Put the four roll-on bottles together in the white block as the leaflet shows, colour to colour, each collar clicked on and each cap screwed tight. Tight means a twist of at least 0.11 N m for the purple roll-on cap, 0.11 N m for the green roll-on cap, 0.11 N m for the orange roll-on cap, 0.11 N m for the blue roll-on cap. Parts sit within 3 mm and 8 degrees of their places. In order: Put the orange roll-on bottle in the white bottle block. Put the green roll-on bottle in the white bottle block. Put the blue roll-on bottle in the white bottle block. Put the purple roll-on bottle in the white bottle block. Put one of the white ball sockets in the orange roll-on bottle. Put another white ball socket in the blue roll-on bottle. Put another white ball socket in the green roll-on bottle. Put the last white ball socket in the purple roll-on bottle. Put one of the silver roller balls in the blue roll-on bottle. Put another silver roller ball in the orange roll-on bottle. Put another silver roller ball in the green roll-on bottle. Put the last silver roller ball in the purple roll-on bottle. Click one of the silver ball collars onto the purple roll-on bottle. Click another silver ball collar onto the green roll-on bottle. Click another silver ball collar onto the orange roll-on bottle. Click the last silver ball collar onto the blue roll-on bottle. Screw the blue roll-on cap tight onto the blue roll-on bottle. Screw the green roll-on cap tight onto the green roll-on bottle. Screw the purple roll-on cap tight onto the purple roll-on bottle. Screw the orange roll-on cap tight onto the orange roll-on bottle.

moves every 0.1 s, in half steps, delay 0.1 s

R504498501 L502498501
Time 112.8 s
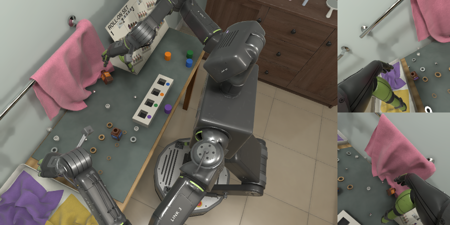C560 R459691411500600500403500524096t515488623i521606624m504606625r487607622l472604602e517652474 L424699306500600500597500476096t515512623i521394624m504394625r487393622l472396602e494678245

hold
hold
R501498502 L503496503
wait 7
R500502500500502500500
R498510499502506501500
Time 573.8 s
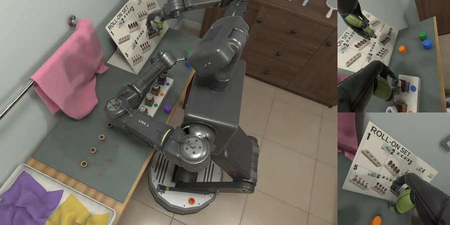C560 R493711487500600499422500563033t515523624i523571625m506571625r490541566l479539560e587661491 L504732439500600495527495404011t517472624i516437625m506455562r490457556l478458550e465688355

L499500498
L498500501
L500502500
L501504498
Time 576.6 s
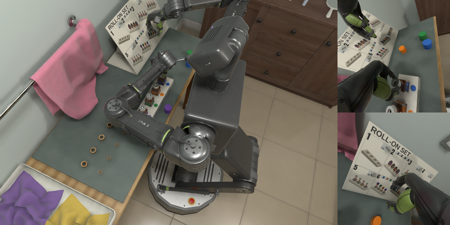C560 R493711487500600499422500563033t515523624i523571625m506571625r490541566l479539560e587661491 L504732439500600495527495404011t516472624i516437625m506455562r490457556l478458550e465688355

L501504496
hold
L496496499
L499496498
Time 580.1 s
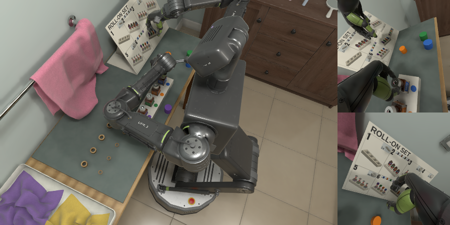C560 R493711487500600499422501563033t515523624i523571625m506571625r490541566l479539560e587661491 L504733439500600498527498404012t517472624i517437625m506455562r490457556l478458550e464690354

L501498498
L501500498
L501504498t504476492
L501504498
L501504498
L501504498
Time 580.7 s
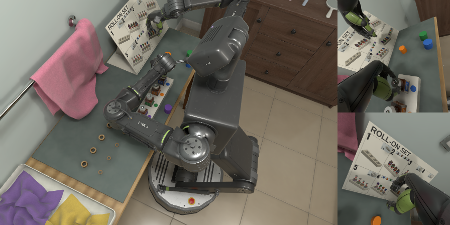C560 R493711487500600499422501563033t515523624i523571625m506571625r490541566l479539560e587661491 L504734439500600498527498404012t517472624i517437625m506455562r490457556l478458550e464690354

L501502496
L501502496
hold
L501498498
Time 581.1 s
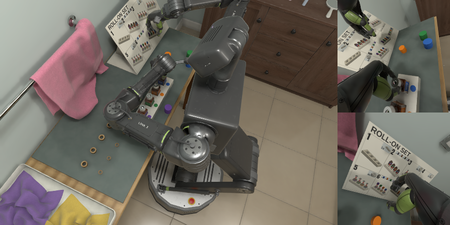C560 R493711487500600499422501563033t515523624i523571625m506571625r490541566l479539560e587661491 L504735439500600498527498404012t517472624i517437625m506455562r490457556l478458550e464690354

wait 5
Lt502481494i501517494
Lt501492498i500506498
Lt500501500i500499500
Lt500503500i501497500
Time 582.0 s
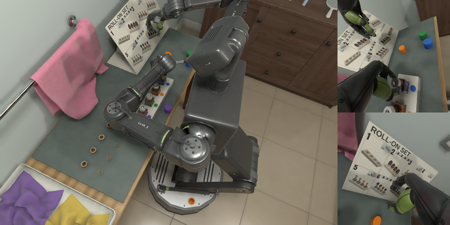C560 R493711487500600499422500563033t515523624i523571625m506571625r490541566l479539560e587661491 L504735439500600498527498404013t517473624i516436625m506455562r490457556l478458550e464690354

Lt501505500i501496500
Lt500510500i500489500m500501505r500500503l500501501
Lt499508500i499490500m500502507r500503506l501502505
Lt498505500i498493500m500501508r500501504l500502504
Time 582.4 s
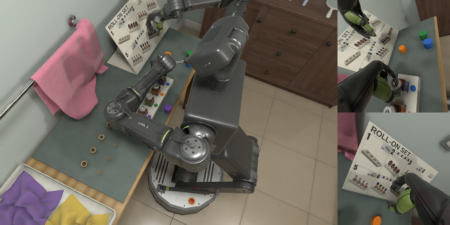C560 R493711487500600499422501563033t515523624i523571625m506571625r490541566l479539560e587661491 L504735439500600498527498404023t517480624i517429625m506455565r490457557l478459551e464690354

Lt498501500m500501507r500502506l501502506
Lm500500505r500501505l500501504
Lr500502503l500500504
Lr500500502l500500502
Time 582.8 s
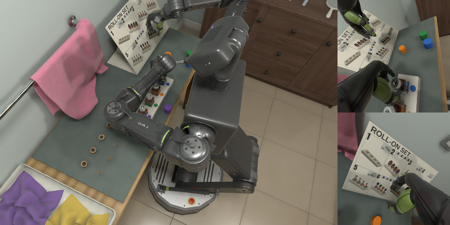C560 R493711487500600499422501563033t515523624i523571625m506571625r490541566l479539560e587661491 L504735439500600498527498404028t515483624i515424625m506457573r490460565l479461558e464690354

Lm500500501
L501492498
L501486498l500500501
L501478498
L501474498
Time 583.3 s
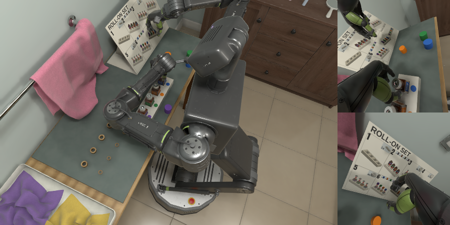C560 R493711487500600499422501563033t515523624i523571625m506571625r490541566l479539560e587661491 L504734439500600498527498404028t515483624i515424625m506457574r490460566l479461559e464690354

L501476498
L501480498
L501488498
hold
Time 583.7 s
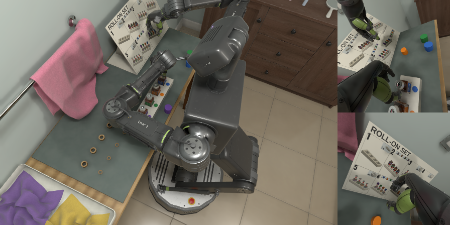C560 R493711487500600499422501563033t515523624i523571625m506571625r490541566l479539560e587661491 L504729439500600498527498404028t515483624i515424625m506457574r490460566l478461560e464688354

L501498498
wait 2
L501492498
L501484498
L501472496e497470505
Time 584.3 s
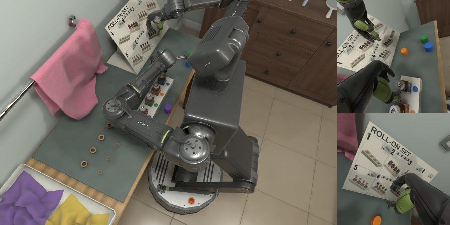C560 R493711487500600499422501563033t515523624i523571625m506571625r490541566l479539560e587661491 L504728439500600498527498404028t515483624i515424625m506457574r490460566l478461560e464687354

L501466496e495450505
L501468498e495454503
L501476498e499466504
L501488496
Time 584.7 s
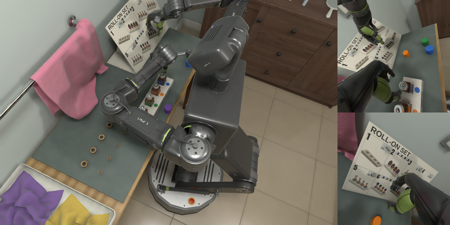C560 R493711487500600499422501563033t515523624i523571625m506571625r490541566l479539560e587660491 L504722439500600498527498404028t515483624i515424625m506457574r490460566l478461560e463679355

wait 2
L501498498
hold
L499498498
L495498495 B499499498
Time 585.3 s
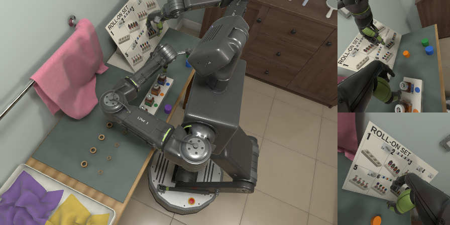C560 R493711487500600499422501563033t515523624i523571625m506571625r490541566l479539560e587660491 L504721439500600498527498404028t515483624i515424625m506457574r490460566l478461560e463677355

L489498493500498500500 B498499496
L490498491 B497498494
L487498488500496500500 B496497492
L483498487500496500500 B495497491
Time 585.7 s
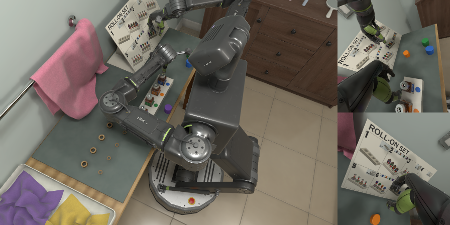C560 R495711489500600499423501564033t515523624i523571625m506571625r490541566l479539560e589660491 L503721438500600498527498404028t515483624i515424625m506457574r490460566l478461560e463677355

L477498486500496500500 B494496489
L473498483500494500500 B494496488
L472498482500494500500 B493495486
L468498481500494500500 B492495485
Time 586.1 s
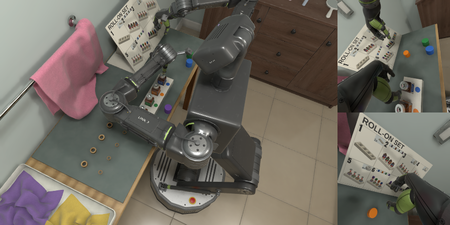C560 R503711492500600499425501566033t515523624i523571625m506571625r490541566l479539560e596660490 L503721438500600498528498404028t515483624i515424625m506457574r490460566l478461560e463678355

L464498478500494500500 B492494484
L462498478500494500500 B491494482
L460498477500492500500e485492471 B490494481
Re502502499 L459498475500492500500 B490494480
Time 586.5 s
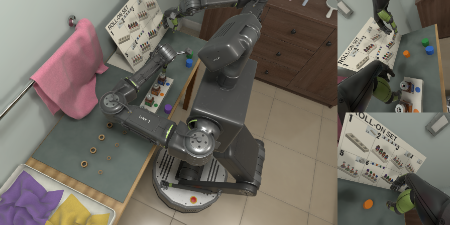C560 R514711496500600499429501570033t515523624i523571625m506571625r490541566l479539560e606660490 L503721439501600498527498404028t515483624i515424625m506457574r490460566l478461560e463678354

L456498472501492502500 B490493479
L454498471500490500500 B489492478
L451494473500490500500 B488492478
L451498473500490500500 B488492477
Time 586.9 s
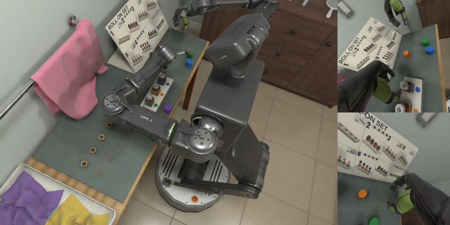C560 R527711499500600499433501575033t515523624i523571625m506571625r490541566l479539560e619661488 L503721438501600498528498404028t515483624i515424625m506457574r490460566l478461560e463678354

L450498470500490500500 B488492476
L448498470500492500500e484496459 B488492476
Re500500500 L448498470500492500500 B488492476
L446500469499490502500 B487492476
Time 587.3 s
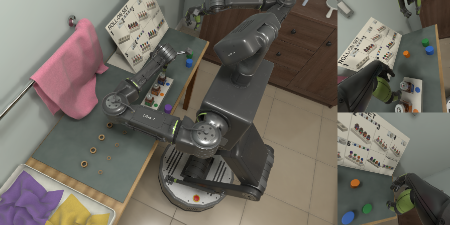C560 R543711503500600499439501579033t515523624i523571625m506571625r490541566l479539560e634660485 L503720439500600498527498404028t515483624i515424625m506457574r490460566l478461560e464678353

L448500468499490502500 B487492476
L450496468500490500500 B487492476
L450498470500490500500e486494459 B488492475
L448498470500490500500 B488492476
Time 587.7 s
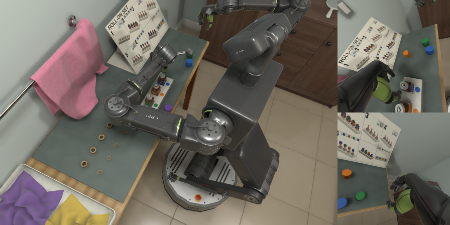C560 R560711505500600499445501584033t515523624i523571625m506571625r490541566l479539560e649661480 L504721438500600498528498404028t515483624i515424625m506457574r490460566l478461560e466678352

L450498470500490500500 B488492477
L451498473500492500500 B488493478
L453498473500492500500 B489493478
L453498473500490500500 B490493479
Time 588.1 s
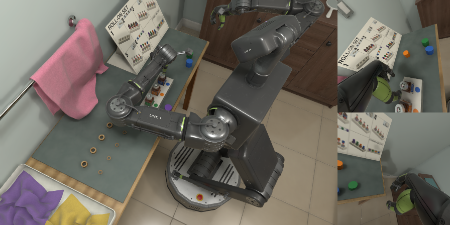C560 R576711506500600499451501587033t515523624i523571625m506571625r490541566l479539560e663661475 L504721438500600498527498404028t515483624i515424625m506457574r490460566l478461560e468678351

L455498474500492500500 B490493480
L459498477500492500500 B490493481
L462498478500492500500 B491494482
L464498478500494500500 B491495483
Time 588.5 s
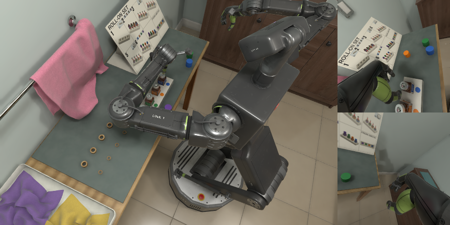C560 R589711506500600499456501590033t515523624i523571625m506571625r490541566l479539560e675661470 L504721439500600498528498404028t515483624i515424625m506457574r490460566l478461560e470678350

L466498479500494500500e494492474 B492495484
L470498480500494500500 B493495486
L473498485500496500500 B494496487
L474498487500496500500 B494496489
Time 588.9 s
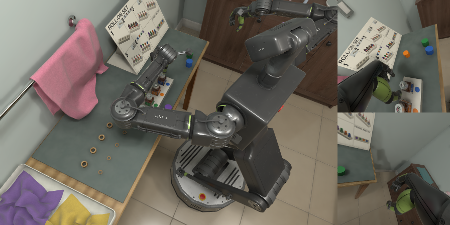C560 R600711506500600499461500592033t515523624i523571625m506571625r490541566l479539560e684661465 L504721438500600498528498404028t515483624i515424625m506457574r490460566l478461560e472677349

L478498488500496500500 B495496490
L482498489500496500500 B496497492
L488500491 B497498494
L489500493500498500500 B498499496
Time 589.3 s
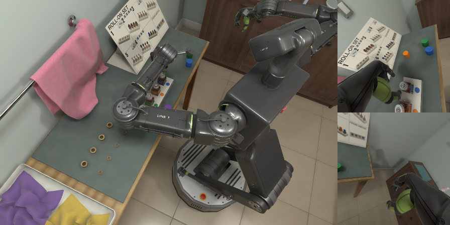C560 R606711505500600499463500593033t515523624i523571625m506571625r490541566l479539560e689661462 L504721439500600498528498404028t515483624i515424625m506457574r490460566l478461560e474677348

L491498494 B499499497
hold
hold
hold
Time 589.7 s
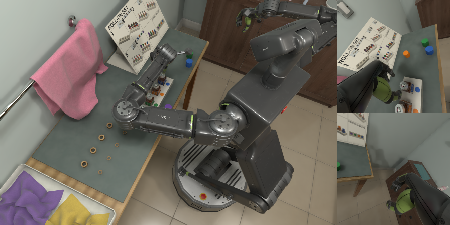C560 R608711505500600499464500593033t515523624i523571625m506571625r490541566l479539560e691661461 L504721439500600498528498404028t515483624i515424625m506457574r490460566l478461560e474677348

R499502496500498500500 L502498501500498500500t500504500i500495500
R497510495500494500500 L507498506500496500500
R498522491500490500500 L515500514500494500500
R501532490500486500500 L523502523502492501500
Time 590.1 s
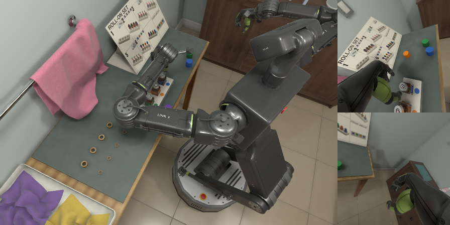C560 R607713505500600499461501592033t515523624i523571625m506571625r490541566l479539560e691661461 L505721440500600497529497404033t515486624i515420625m506457574r490460566l478461560e474677349

R501540488502482501500 L527500530502490501500
R500546485502480501500 L531498533502488501500
R498548485500480500500 L533496533502486501500
R495548486500480500500 L533496531500486500500
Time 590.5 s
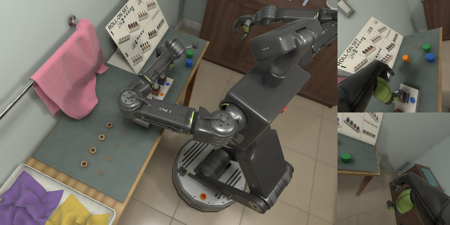C560 R607722502500600500449500586033t515523624i523571625m506571625r490541566l479539560e692659459 L511721447500600499537498407034t515487624i515420625m506457574r490460566l478461560e477678359

R497548489500478500500 L533498533500488500500
R499548489500478500500 L530502535502488501500
R501548490500480500500 L533506531502488501500e526498550
R499548487501480502500 L536510530502488501500
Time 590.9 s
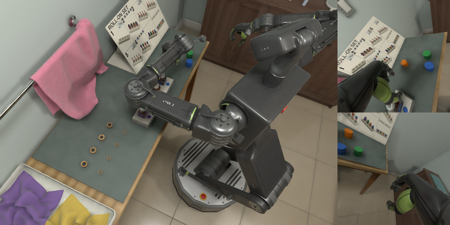C560 R607734501500600499436501577033t515523624i523571625m506571625r490541566l479539560e691659460 L518722455501600499546499411034t515487624i515420625m506457574r490460566l478461560e481678370

R499546487501478502500 L534514529501490502500
R497544487500478500500 L532516529500492500500
R500544485500480500500 L532516527500492500500
R502546486500480500500 L533516525502490501500
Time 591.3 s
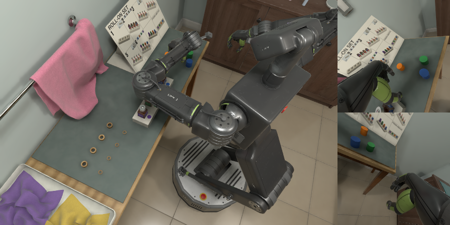C560 R606744498500600499424500565033t515523624i523571625m506571625r490541566l479539560e690660462 L525725462501600499552499415034t515487624i515420625m506457574r490460566l478461560e487679380

R502550484500480500500 L535516526502492501500
R502550486502480501500 L537518526502492501500
R499548487502478501500 L537518526502492501500e537504539
R500546485500478500500 L535516526502492501500
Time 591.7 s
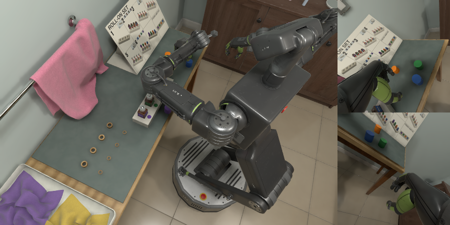C560 R607756496500600500415500553033t515523624i523571625m506571625r490541566l479539560e688663465 L533729468500600500558500419034t515487624i515420625m506457574r490460566l478461560e495682389

R497546487500480500500 L530516526502490501500
R497548487500480500500 L530520526500492500500
R499550487500480500500 L527528522500494500500
R501548490502480501500 L521534514502494501500
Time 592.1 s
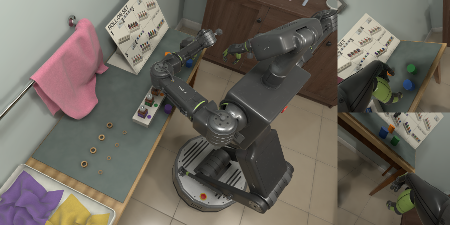C560 R606767493500600500408500538033t515523624i523571625m506571625r490541566l479539560e685668469 L540734475500600500563500422034t515487624i515420625m506457574r490460566l478461560e503684396

R499542489502482501500 L513534505
R499536487500484500500 L504530499
R501524490500488500500 L501522496500500500500
R500514494 L499512496
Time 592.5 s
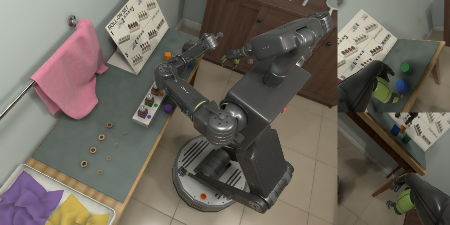C560 R606776492500600500403500526033t515523624i523571625m506571625r490541566l479539560e682674472 L542741476500600500564500424034t515487624i515420625m506457574r490460566l478461560e507688398

R499504496500498500500
hold
R501498498
hold
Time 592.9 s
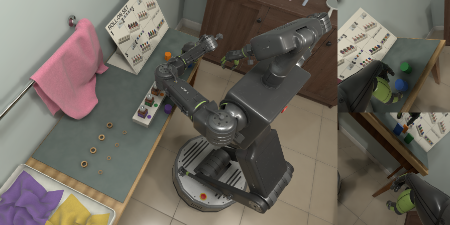C560 R606777492500600500403500524033t515523624i523571625m506571625r490541566l479539560e681675473 L542743476500600500565500424034t515487624i515420625m506457574r490460566l478461560e507689398

hold
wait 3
R498498493
hold
hold
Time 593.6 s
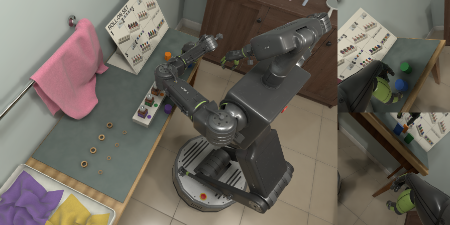C560 R606777491500600500403500524033t515523624i523571625m506571625r490541566l479539560e681675473 L542743476500600500565500424034t515487624i515420625m506457574r490460566l478461560e507689398

hold
L499504498
L498508499
L496514499
L499516498
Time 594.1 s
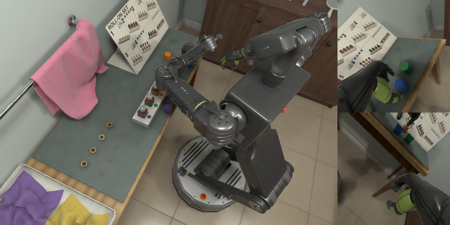C560 R606777491500600500403500524033t515523624i523571625m506571625r490541566l479539560e681675473 L542744476500600500565500424034t515487624i515420625m506457574r490460566l478461560e507690398

L499518496e505524497
L501518496
L501518498
L502516501
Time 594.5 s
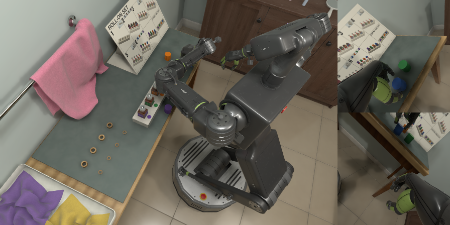C560 R606777491500600500403500525033t515523624i523571625m506571625r490541566l479539560e681676473 L541748476500600500565500424034t515487624i515420625m506457574r490460566l478461560e508694397

L501514498
L499510498
hold
hold
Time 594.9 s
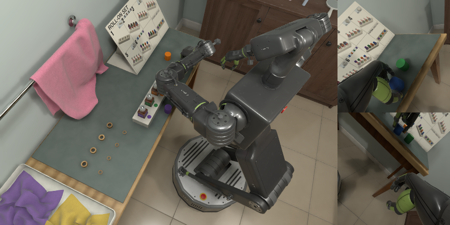C560 R606777491500600500403500525033t515523624i523571625m506571625r490541566l479539560e681675473 L542751476500600500565500424034t515487624i515420625m506457574r490460566l478461560e509696397

hold
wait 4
L505498497
L509498498
hold
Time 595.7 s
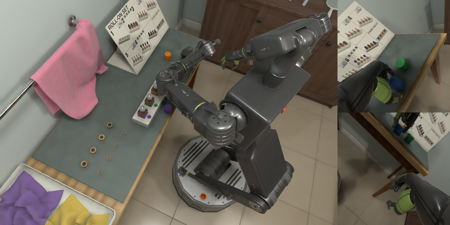C560 R606777491500600500403500525033t515523624i523571625m506571625r490541566l479539560e681675473 L542752476500600500565500424034t515487624i515420625m506457574r490460566l478461560e509696397

hold
hold
L495498497
L492498498
L494498498
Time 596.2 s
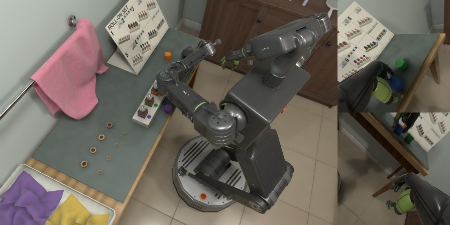C560 R606777491500600500403500525033t515523624i523571625m506571625r490541566l479539560e681675473 L542752476500600500565500424034t515487624i515420625m506457574r490460566l478461560e509696397

hold
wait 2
Lt500494500i500505500
hold
Lt500494500
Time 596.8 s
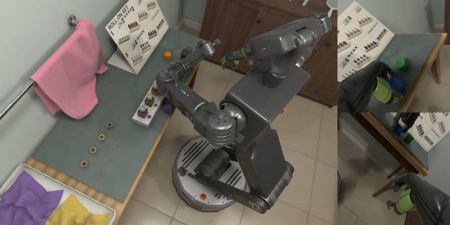C560 R606777491500600500403500525033t515523624i523571625m506571625r490541566l479539560e681675473 L541752476500600500565500424033t515486624i515420625m506457574r490460566l478461560e509696397

Lt500496500i500504500
Lt500497500i500504500
Lt500497500i500504500
Lt500496500i500504500
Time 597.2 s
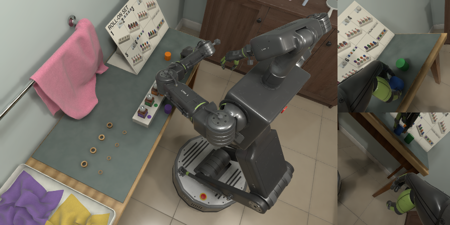C560 R606777491500600500403500525033t515523624i523571625m506571625r490541566l479539560e681675473 L541752476500600500565500424023t515480624i515426625m506457574r490460566l478461560e509696397

hold
Lt500496500i500504500
Lt500499500i500501500
Lt500493499i500507499m500500498r500500499l501500498
Lt500488497i501512497m500500497r500500497
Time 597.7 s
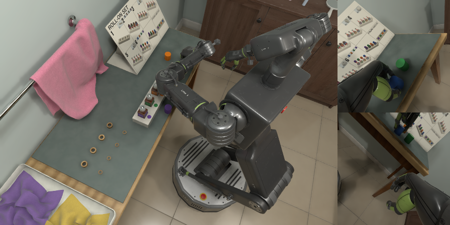C560 R606777491500600500403500525033t515523624i523571625m506571625r490541566l479539560e681675473 L541752476500600500565500424019t515477625i515429625m506457574r490460566l478461560e509696397

Lt501486497i502513497m500500497l501500497
Lt501485497i502514497m500500497r500500497l501500497
Lt501486497m500500497r500500497
Lm500500497r500500497l500500498
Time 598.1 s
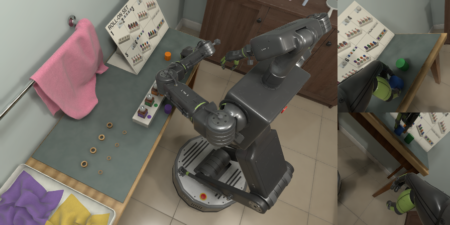C560 R606777491500600500403500525033t515523624i523571625m506571625r490541566l479539560e681675473 L541752476500600500565500424017t515475624i516430625m506457571r490460563l479461557e509696397

Lm500500497r500500497l500500498
hold
Lm500500497r500499497l500499498
hold
Lm500500497l500499498
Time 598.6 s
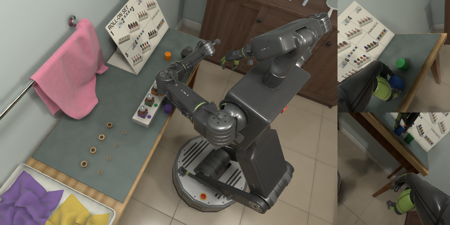C560 R606777491500600500403500525033t515523624i523571625m506571625r490541566l479539560e681675473 L541752476500600500565500424017t515475624i516430625m506456566r491459558l479460553e509696397

Lm500499498r499499498
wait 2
L499490496m500499499r500499499l500499499
L500480494
L500464494
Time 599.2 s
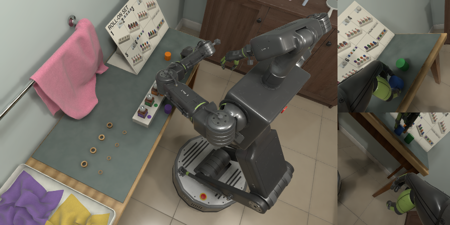C560 R606777491500600500403500525033t515523624i523571625m506571625r490541566l479539560e681675473 L541751476500600500565500424018t515475624i516430625m506455563r490458556l479459552e509696397

L498452493
L493444488500494500500
L487444480500486500500
L478454472500476500500
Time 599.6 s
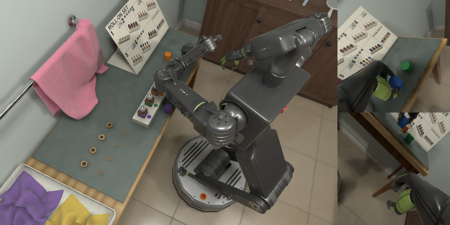C560 R606777491500600500403500525033t515523624i523571625m506571625r490541566l479539560e681675473 L541742475500600500566500425018t515475624i516430625m506455563r490458556l478459551e507692397

L472466466500468500500
L468472463500466500500e488478497
L468474465500468500500e486462498
L469474469500466500500e488460499
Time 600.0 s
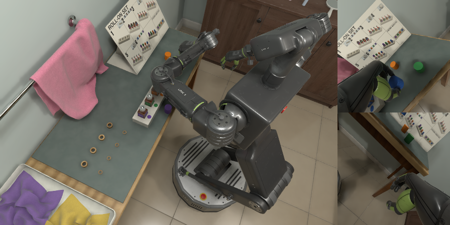C560 R606777491500600500403500525033t515523624i523571625m506571625r490541566l479539560e681675473 L535734468500600501580500440018t515475624i516430625m506455563r490458556l478459551e503688396

L471474470498466499500e492462500
L469474469498466499500e490462497
L467474467500466500500e489460495
L468476465500466500500e491462496
